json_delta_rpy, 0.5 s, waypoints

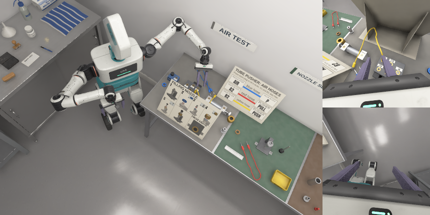R 336 -161 1061, 0 0 -100, 0 -100 0, 128. L 381 536 1003, 57 -30 -77, -47 -88 0, 42. Base. Camera 1068 -292 2592, -36 26 -90, 44 89 8

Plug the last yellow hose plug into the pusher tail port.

{"right": {"position": {"x": 0.3, "y": 0.0, "z": -0.2}, "rotation": {"roll": 0.0, "pitch": 0.1, "yaw": 0.0}}, "left": {"position": {"x": 61.1, "y": 71.4, "z": -25.2}, "rotation": {"roll": 12.5, "pitch": 22.2, "yaw": -17.7}}, "base": {"forward": -0.1, "left": 0.0, "turn_left": 0.0}}
